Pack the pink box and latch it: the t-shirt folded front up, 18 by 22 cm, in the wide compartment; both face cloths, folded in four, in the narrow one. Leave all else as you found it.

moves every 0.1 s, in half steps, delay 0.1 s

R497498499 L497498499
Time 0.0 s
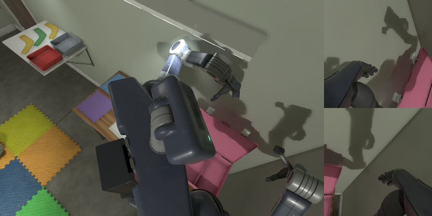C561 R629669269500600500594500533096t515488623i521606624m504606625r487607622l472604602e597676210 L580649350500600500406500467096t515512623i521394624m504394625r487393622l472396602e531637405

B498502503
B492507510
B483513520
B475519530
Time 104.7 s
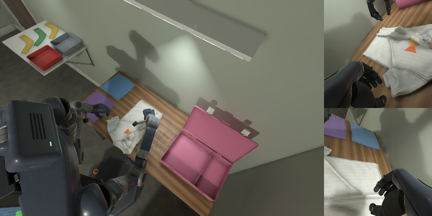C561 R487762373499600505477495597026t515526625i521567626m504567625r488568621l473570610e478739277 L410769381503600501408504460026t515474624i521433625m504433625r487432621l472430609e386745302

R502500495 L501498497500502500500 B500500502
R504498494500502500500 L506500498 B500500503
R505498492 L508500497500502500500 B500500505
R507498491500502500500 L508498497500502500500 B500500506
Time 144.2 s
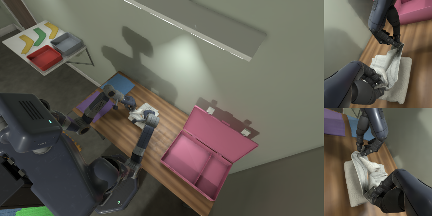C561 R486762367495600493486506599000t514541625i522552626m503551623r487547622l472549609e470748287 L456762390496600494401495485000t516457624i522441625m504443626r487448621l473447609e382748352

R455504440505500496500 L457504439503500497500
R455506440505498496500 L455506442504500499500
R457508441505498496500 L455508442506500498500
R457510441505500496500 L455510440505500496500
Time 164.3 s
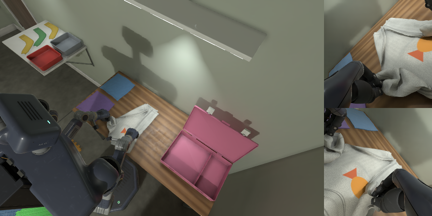C561 R461775343501600502524498597000t516540625i520554626m504549627r487547622l472549609e437745244 L414780378502600502425503434000t512456624i522448626m502451625r487453622l472451609e357740293

R543480465500508500500
R544492463500508500500
R546500462500510500500
R548508461500512500500
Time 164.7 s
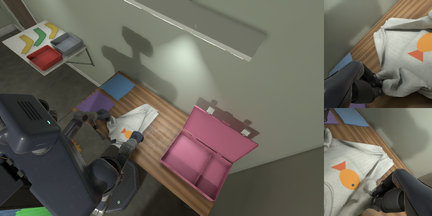C561 R470771336501600503530497595000t516540625i520554626m504549627r487547622l472549609e431743243 L414780378502600502425503434000t512456624i522448626m502451625r487453622l472451609e357740293

R546514464500510500500
R543518465500510500500
R541520466499510498500
R532522471499508498500
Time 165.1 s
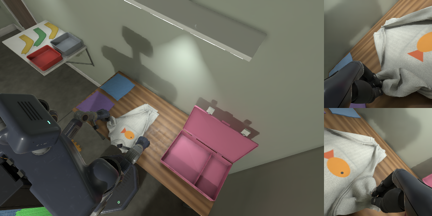C561 R481774328501600503537497593000t515540625i520554626m504549627r487547622l472549609e427741242 L414780378502600502425503434000t512456624i522448626m502451625r487453622l472451609e357740293

R524520478500506500500
R516514486
R508508493
R503504497
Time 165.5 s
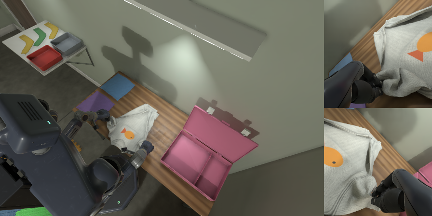C561 R486778323501600502541497591000t515540625i520554626m504550627r487547622l472549609e425740242 L414780378502600502425503434000t512456624i522448626m502451625r487453622l472451609e357740293

hold
hold
hold
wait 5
L496500501
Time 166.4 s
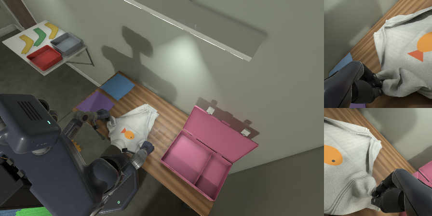C561 R487778323501600502542497591000t515540625i520554626m504550627r487547622l472549609e425740242 L414780378502600502425503434000t512456624i522448626m502451625r487453622l472451609e357740293

R503500497500502500500 L493500505
R508502493 L488500509500498500500
R512504491500502500500 L483500511500496500500
R515508488500504500500 L478502515500496500500
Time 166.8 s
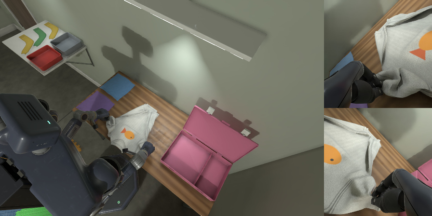C561 R488779322501600502542497591000t515540625i520554626m504549627r487547622l472549609e425740242 L412781379502600502426503433000t512456624i522448626m502451625r487453622l472451609e357740293

R518514485500506500500 L473504518500496500500
R521518482500506500500 L471510521500494500500
R519520482500504500500 L473514518500494500500
R516518486500504500500 L479514514500496500500
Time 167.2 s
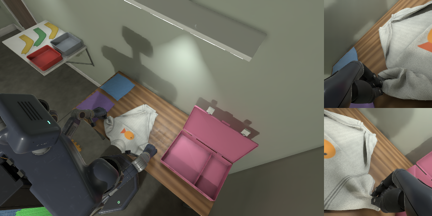C561 R492782318501600502546498589000t515540625i520554626m504550627r487547622l472549609e424740243 L406782383502600502428503431000t512456624i522448626m502451625r487453622l472451609e358741294

R514516491500504500500 L484514510500496500500
R508512493 L489510506
R505506496 L495506504
hold
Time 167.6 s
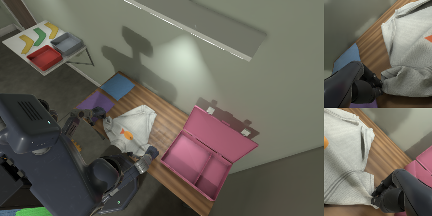C561 R495785317501600502548498588000t515540625i520554626m504549627r487547622l472549609e424741244 L403785386502600502430503429000t512455624i522448626m502451625r487453622l472451609e359741294

hold
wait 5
Rt503530485i500483492m501493495r500504501l499503501 Lt506473487i497518492m503505497r500496500l499497500
Rt501508495i501502499m500508499r500511501l498513501 Lt504496496i499499499m502493499r499486501l498487501
Rt499487499i499515499m500516500r500521501l499520501 Lt502518500i499485499m500484500r499475502l499480501
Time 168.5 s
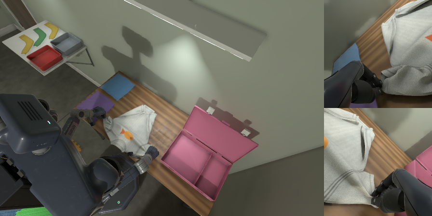C561 R495785317501600502548498588000t516540625i522554626m504550627r487548622l472550609e424741244 L403785386502600502430503429000t513455624i522448626m502451625r487453622l472451609e359741295

Rt499479500i497519500m499518499r500524501l501521499 Lt502524500i499481499m501481500r500483500l501479500
Rt499476501i498518499m500515499r500515499l502513499 Lt502527501i498481498m501483500r502492499l502487499
Rt500488500i499508499m500509499r500507499l501507499 Lt500513500i499490499m501490500r501495498l501493499
Ri499502500l501503500 Lt500503500i499497500l501497499
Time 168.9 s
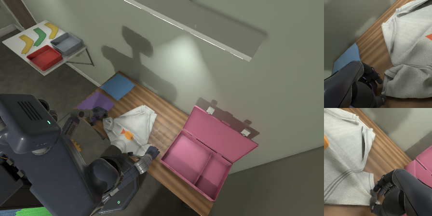C561 R495785317501600502548498588030t515524624i522570626m504568625r487572623l472572610e424741244 L403785386502600502430503429030t515476624i522430625m504432625r487432622l472428610e359741295

Li500501501m500499501
hold
hold
hold
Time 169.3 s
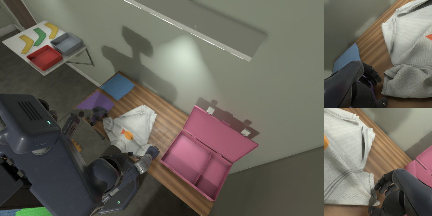C561 R495785317501600502548498588037t515521624i521572626m504572625r487573622l473575610e424741244 L403785386502600502430503429036t515479624i521428626m504428626r487428622l473426609e359741295

R499494498 L497494499
R497486499 L499488498
R497474499 L499476496
R493462498500502500500 L500462494500498500500
R483454495500508500500 L502454482500494500500
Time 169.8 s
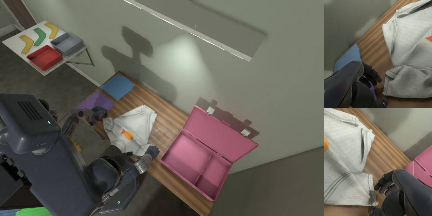C561 R495782316501600502548498588037t515521624i521572626m504572625r487573622l473575610e424741244 L403782385502600502430503429036t515479624i521428626m504428626r487428622l473425609e359741295

R474452492500512500500 L505452468500488500500
R461458493500512500500 L509458454500486500500
R453468494500512500500 L511466449500488500500
R457480494500510500500 L513478453500490500500
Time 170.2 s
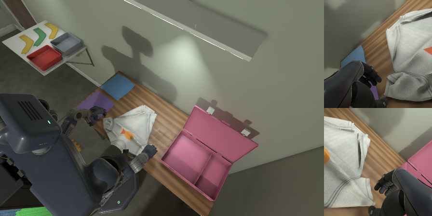C561 R489773315501600502554498584037t515521624i521572626m504572625r487573622l473575610e420737241 L404773379502600502435503424036t515479624i521428626m504428626r487427622l473425609e358737289

R464488496500508500500 L511488460500492500500
R476494498e474476492 L509494471
R485498499500502500500 L506498483500498500500
hold
